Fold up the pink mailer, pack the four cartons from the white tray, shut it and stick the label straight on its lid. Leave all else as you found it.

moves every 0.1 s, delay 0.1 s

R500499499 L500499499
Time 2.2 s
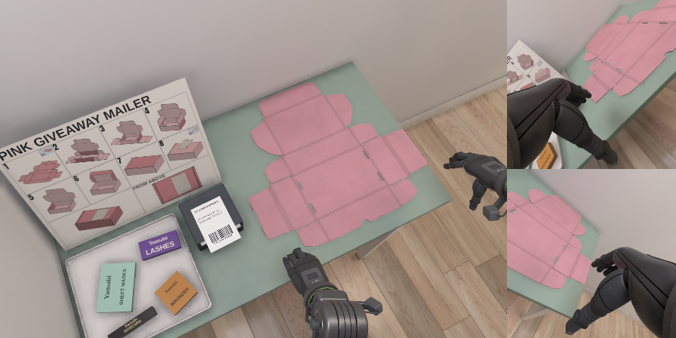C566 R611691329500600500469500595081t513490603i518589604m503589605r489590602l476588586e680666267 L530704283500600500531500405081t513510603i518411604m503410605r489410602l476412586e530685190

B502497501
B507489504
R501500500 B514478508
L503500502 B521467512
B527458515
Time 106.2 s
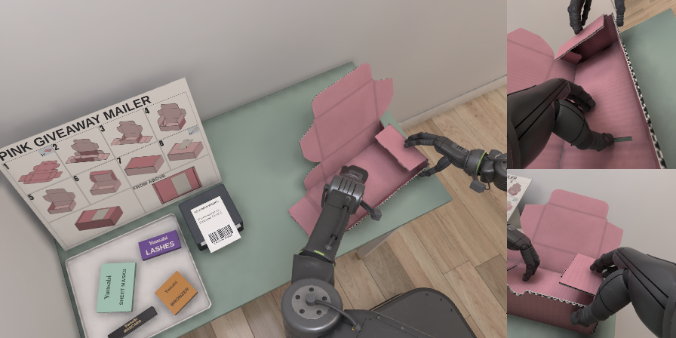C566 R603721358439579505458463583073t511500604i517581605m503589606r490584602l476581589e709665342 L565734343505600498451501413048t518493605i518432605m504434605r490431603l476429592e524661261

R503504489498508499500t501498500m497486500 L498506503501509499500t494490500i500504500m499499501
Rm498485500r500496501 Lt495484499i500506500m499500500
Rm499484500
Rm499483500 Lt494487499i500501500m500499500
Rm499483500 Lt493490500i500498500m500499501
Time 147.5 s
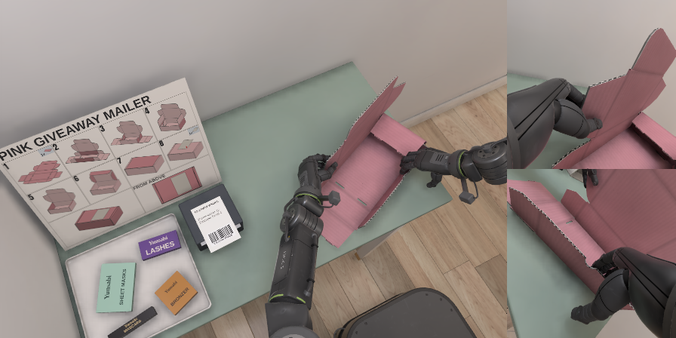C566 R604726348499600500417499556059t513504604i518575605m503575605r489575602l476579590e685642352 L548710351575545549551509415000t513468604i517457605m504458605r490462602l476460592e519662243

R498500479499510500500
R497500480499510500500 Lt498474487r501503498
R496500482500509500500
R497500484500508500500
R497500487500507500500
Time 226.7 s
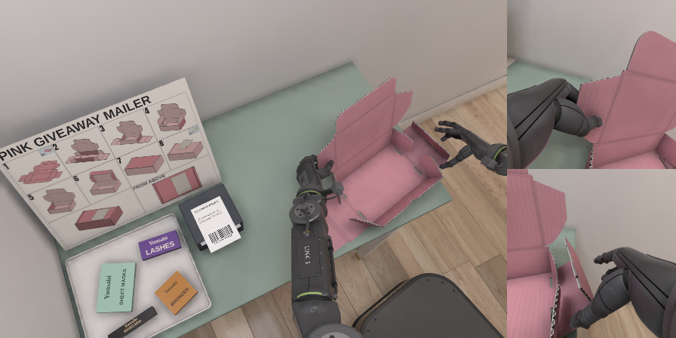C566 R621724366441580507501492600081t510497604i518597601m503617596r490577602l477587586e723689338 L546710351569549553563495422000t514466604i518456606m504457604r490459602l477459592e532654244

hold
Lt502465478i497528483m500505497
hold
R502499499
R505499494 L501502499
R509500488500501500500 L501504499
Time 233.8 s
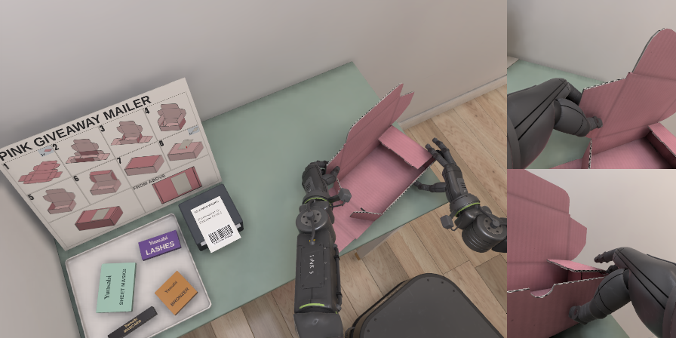C566 R607723352446562556521445581081t516504604i519599600m503617596r491584598l477587586e701710302 L548709347569550553563495423000t513467604i518457606m504457605r489459602l477459592e531654240

R502498507489490496500
R502498509488485495500
R502498510491482495500t498489500
R501498510493480495500t497486499
R501498509494480495500t497486498r501499499
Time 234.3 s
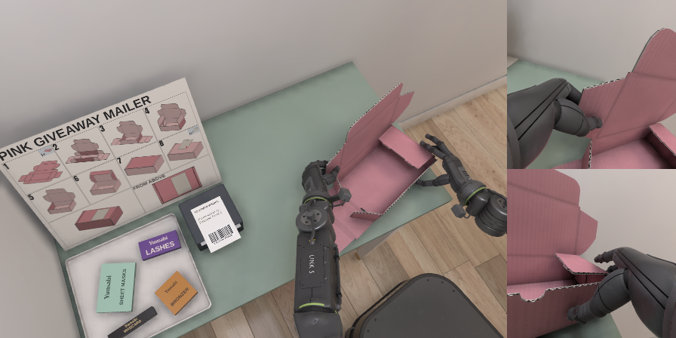C566 R607723354441572536502456590081t516498605i519599600m503617596r491582599l477587586e707709308 L548709348569550553563495423000t513467604i518457606m504457605r489459602l477459592e531654240

R501498508495481494500t500498499
R501498508496481494500t501505501
R501498509496482494500e514479540
R501499509496482493500t501506501r501499500e512476540
R501499509496484493500t500502500e510476538
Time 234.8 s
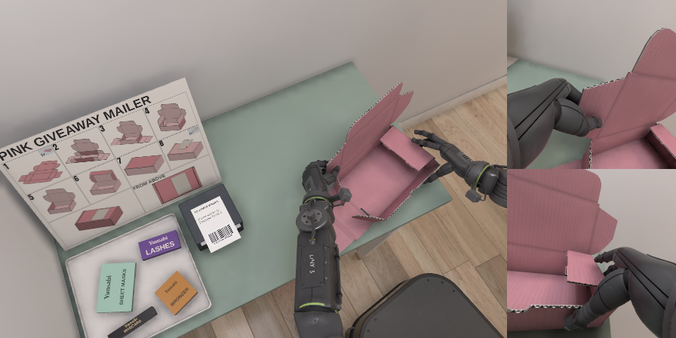C566 R607722357441580514472464589081t515493604i519599600m503617596r492582597l477587586e714702323 L549709348569550553563495423000t513467604i518457606m504457605r489459602l477459592e531654240

R501499507497484493500t499500500
R501498507497485493500
R501499507498485493500t498501500
R500500506499488495500t498501500
R499502505502492498500
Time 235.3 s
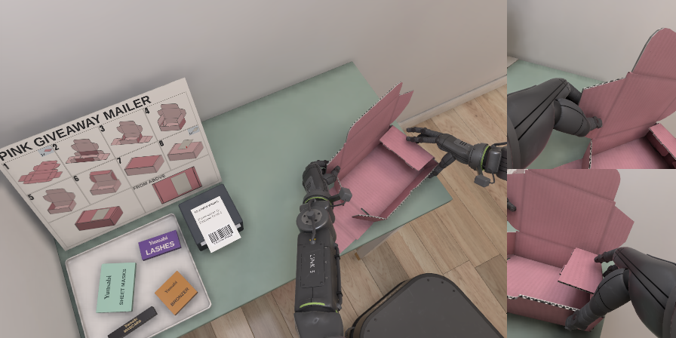C566 R607722360449586498448471581081t514493604i519599600m503617596r492581597l477587586e718691338 L549709348569550553563495423000t513467604i518457606m504457605r489459602l477459592e531654240

R498505503505498501500
R497506501508503504500
R497505500t498502500
hold
R499502500501501501500
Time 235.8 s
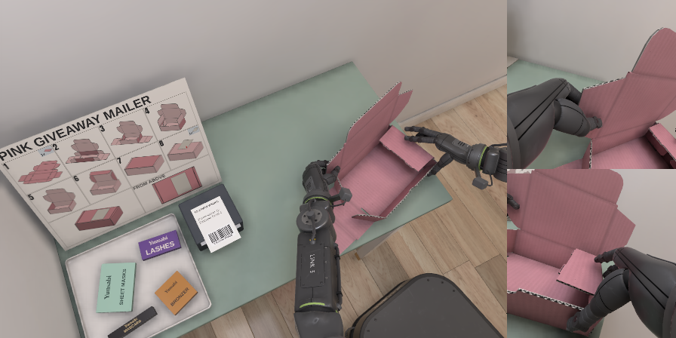C566 R606723361447585504448464578081t512492603i519599600m503617596r492580597l477587586e718692337 L549709348569550553563495423000t513467604i518457606m504457605r489459602l477459592e531654240

R499502500
hold
hold
R501500499502502502500
R503499498504503504500
R503498498505506503500
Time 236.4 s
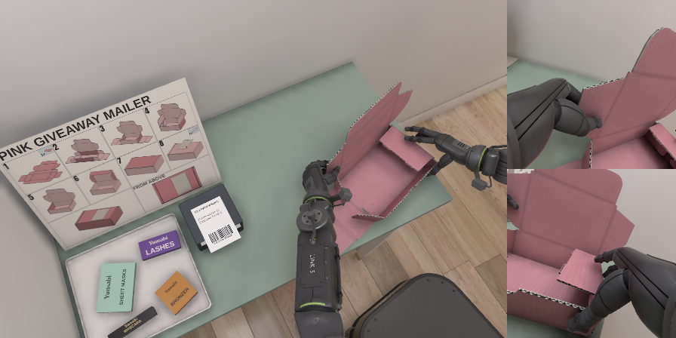C566 R606723361446584505450463578081t512492603i519599600m503617596r492581597l477587586e718693336 L549709348569550553563495423000t513467604i518457606m504457605r489459602l477459592e531654240

R502498500504507501500t501506502
R499500501502507497500t501505501
R498502501501506495500t501502501r501499499
R498502501
R499501501500502498500
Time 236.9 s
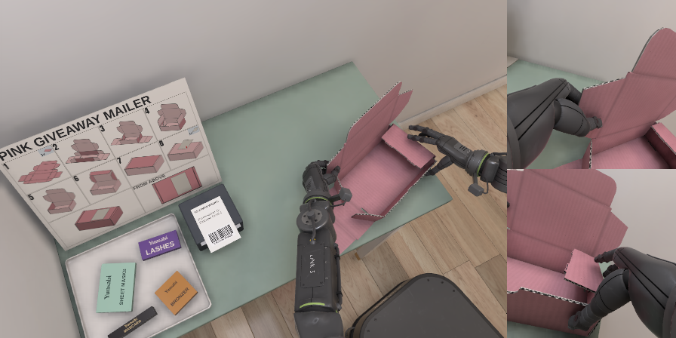C566 R607723361447584514456459580081t512494604i519599600m503617596r492581597l477587586e716697331 L549709348569550553563495423000t513467604i518457606m504457605r489459602l477459592e531654240

R500501501500501499500t501501500
hold
hold
Rt501505501i499494503
Rt501502501i499489505
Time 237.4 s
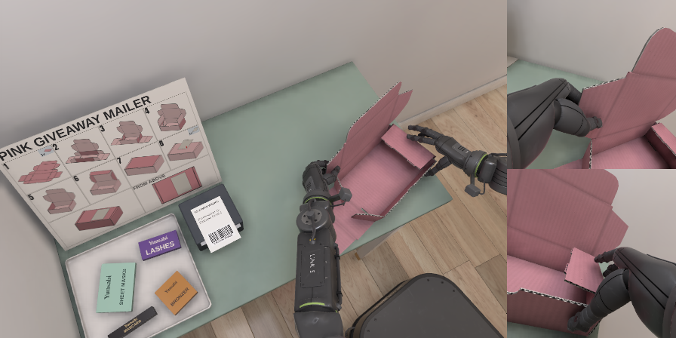C566 R607723361449585516457459581081t512493603i519599600m503617596r493581596l477587586e715697331 L549709348569550553563495422000t513467604i518457606m504457605r489459602l477459592e531654240

Ri500484506
Ri501482505
Rt501501500i503482504
Ri503482502r501499499
Rt502502500i502481500
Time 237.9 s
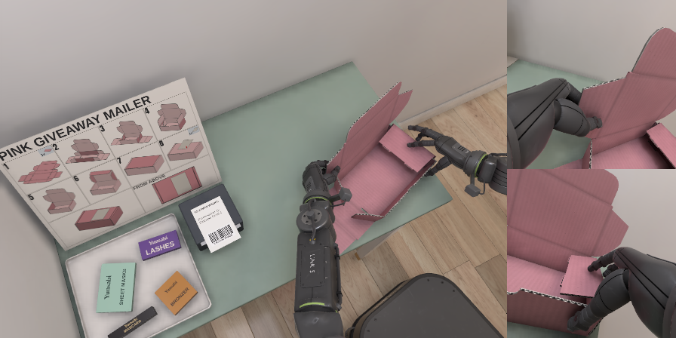C566 R607723361449585516457459581081t512493603i521575608m503617596r493581596l477587586e715697331 L549709348569550553563495422000t513467604i518457606m504457605r489459602l477459592e531654240

Rt503505501i499482499r501499498
Rt503507501i497482497
Rt503508501i495483496r501499498
hold
hold
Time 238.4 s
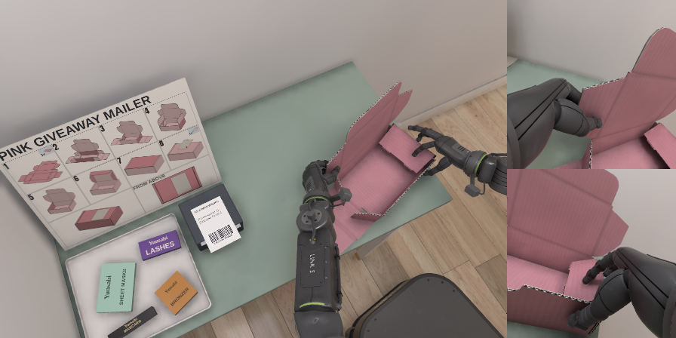C566 R607723361449585516457459581076t513496604i519550606m504617596r494580594l477587586e715697331 L549709348569550553563495422000t513467604i518457606m504457605r489459602l477459592e531654240

Rt501501501i500494499
Rt502503502i500492499
Rt502505502m500506495r496495504l499504498
Ri500494499m500509493r495496505l497506496
Ri500497499r495506502l496505497
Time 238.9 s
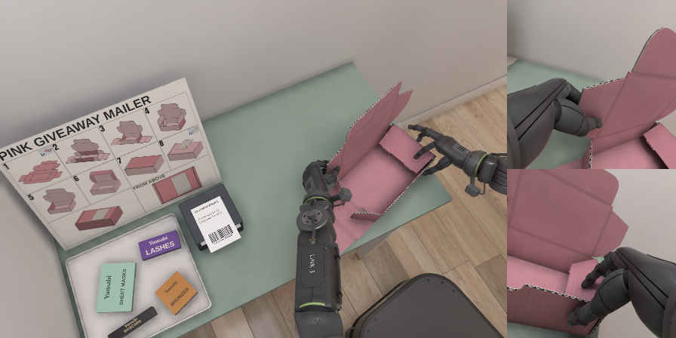C566 R607723361449585516457459581072t514497605i518542605m504621593r492578595l476589585e715697331 L549709348569550553563495422000t513467604i518457606m504457605r489459602l477459592e531654240

Rt501503501i501506501m500504497r496516497l496505496
Ri500508502r496516497l496505495
Rt501501500i499508501r498516495
Rt501501499i497508501r500510497l498505496
Rt501506499i497508500r501507498l499505496
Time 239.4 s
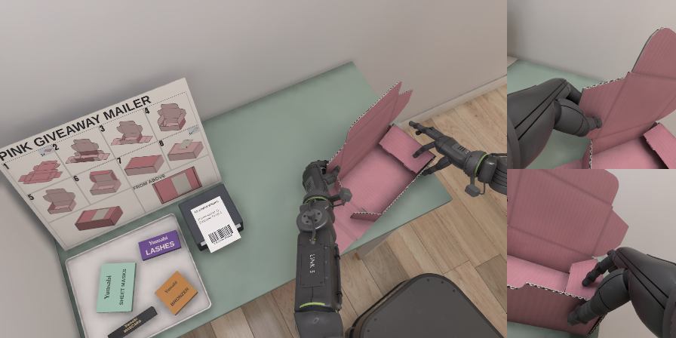C566 R607723361449585515457460581077t514497605i518547606m504627588r486596594l471595581e715697331 L549709348569550553563495422000t513467604i518457606m504457605r489459602l477459592e531654240

Rt502508499i499503500r500505500l499504496
Rt501506500i501497499r500504500l499504495
hold
Rt499495501r500505498l499503496
Rt499492500r499505498
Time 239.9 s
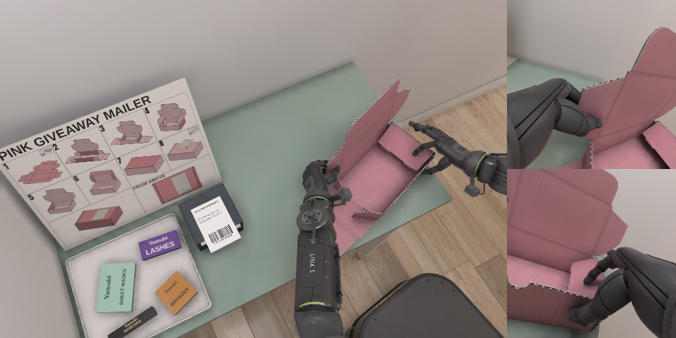C566 R607723361449585516457459581076t514500604i517550606m504627588r487606592l469601574e715697331 L549709348569550553563495422000t513467604i518457606m504457605r489459602l477459592e531654240

Rr499505498
Rt500496499i500499499r500505498
Rt500501500r500505498
Rt500503501i500499499r500505497
Rt500504501r499505496
Ri500499499r499504496
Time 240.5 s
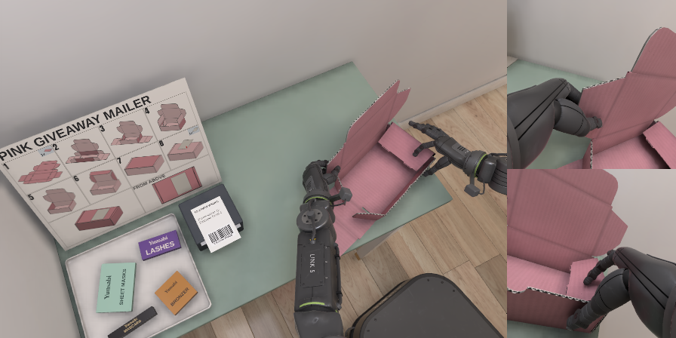C566 R606723361449585516457459581081t513494604i517549605m504627588r486616587l469603572e715697331 L549709348569550553563495422000t513467604i518457606m504457605r489459602l477459592e531654240

hold
Ri500499499r500501499
hold
Ri500499499
L504505500
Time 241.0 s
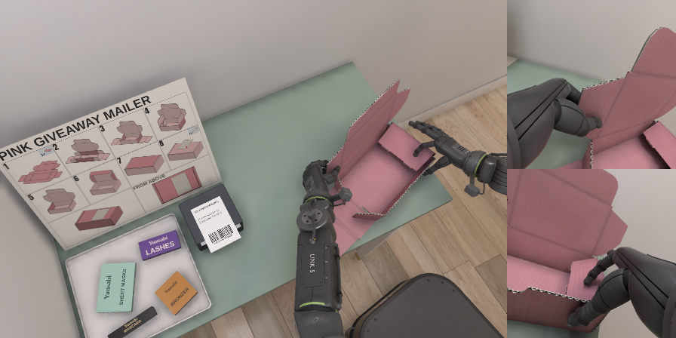C566 R606723361449585516457459581079t513496605i517549604m504627588r485620584l469603572e715697331 L549709348569550553563495422000t513467604i518457606m504457605r489459602l477459592e531655240

L506505498t499465478m499502499r502506498
R501501501501499499500 L507505497
R501501503502496497500 L508505496
R501502505504493495500t497499499 L508505497
R501502506505492494500t496499499
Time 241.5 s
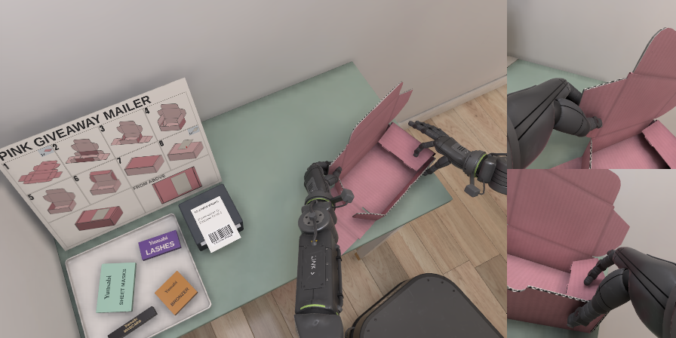C566 R606723361450585516455459580079t513496605i517548603m504627588r485620584l469603572e715697332 L550709347569550553563495422000t513467604i518457606m503457605r490459603l477459592e531655239

R501502506505491493500t495499499
R500503505504491491500t501499499
R500503504504491490500t503501500
R499504503504491490500t504501501
R499505502504491489500e495487519
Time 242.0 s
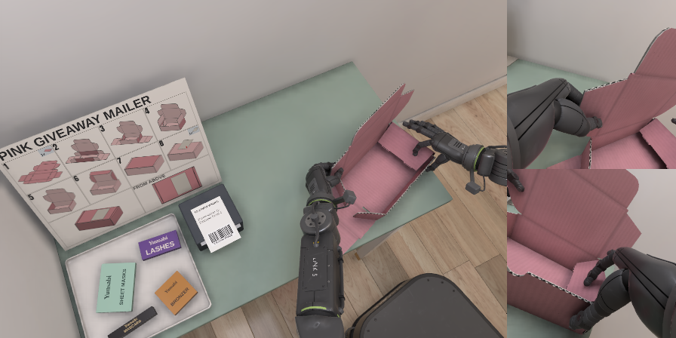C566 R606724363458589516441460570079t511495604i517546602m504627588r485620584l469603572e715693338 L551709346569550553563496423000t513467604i518457606m503457605r490459603l477459592e531655239

R499505502504491489500t499500500
R499505502504492489500t495499499
R499505501504492489500t491498498
R499504501503494491500
R500503501502496494500t497499499
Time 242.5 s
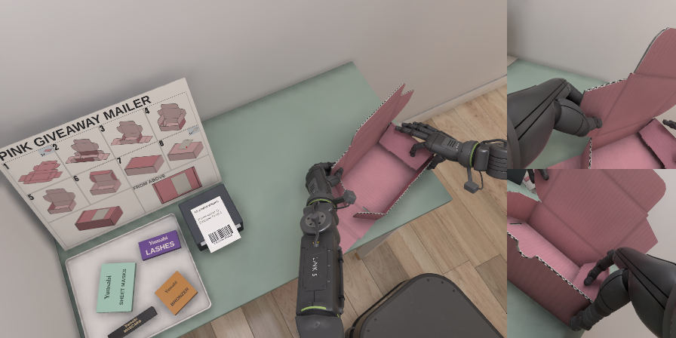C566 R606726364471594517426466559081t509494603i517547603m504627588r485620584l469603572e712688345 L550709346569550553563495422000t513467604i518457606m503457605r490459603l477459592e531655239

Rt502500501i500499500
Rt503501501
hold
hold
hold
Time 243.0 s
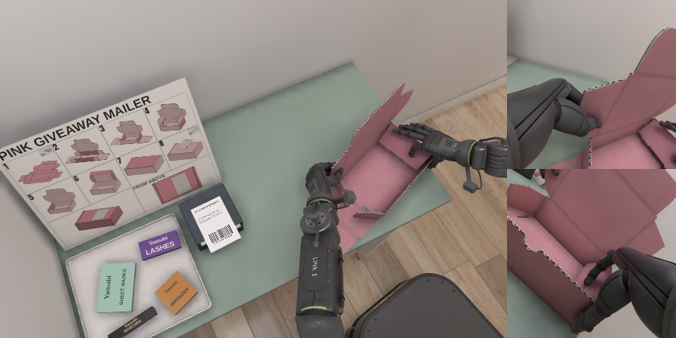C566 R606727364475595518422469555081t508492603i517548603m504627588r485620584l469603572e711687346 L551709346569550553563495422000t513467604i518457606m503457605r490459603l477459592e531655239

Rt499492497i500500499
Rt498486494i500501500
Rt498487494i500500501
Ri500500501
Rt500498499
Rt500501501
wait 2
Rt500501500
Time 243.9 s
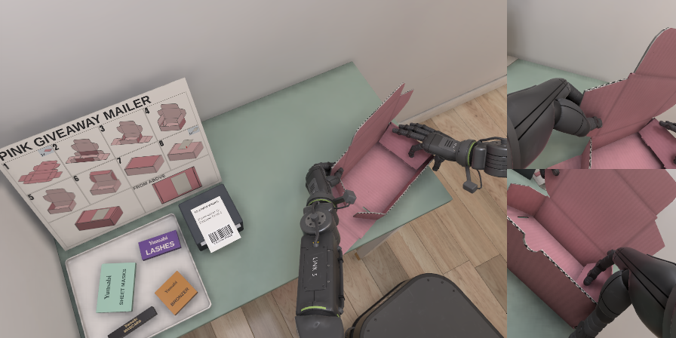C566 R606727364475595518422469555081t506479598i517548604m504627588r485620584l469603572e711687346 L551709346569550553563495422000t513467604i518457606m503457605r490459603l477459592e531655239

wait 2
R501500501500496500500
R501500502500492500500
R502500503500489501500
R502500503500487501500
R501501502500486500500 Lt500465479m501502500r500506496
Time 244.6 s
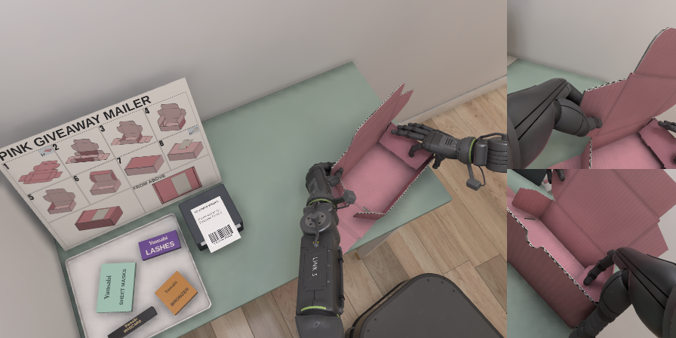C566 R606727364473595516418469548081t506481598i517548604m504627588r485620584l469603572e712685348 L551709346569550553563495422000t513467604i518457606m503457605r490459603l477459592e531655239

R501501502499485499500
R500501502499484499500
R500500503499484499500
R500500503499484500500
R501500503499484499500
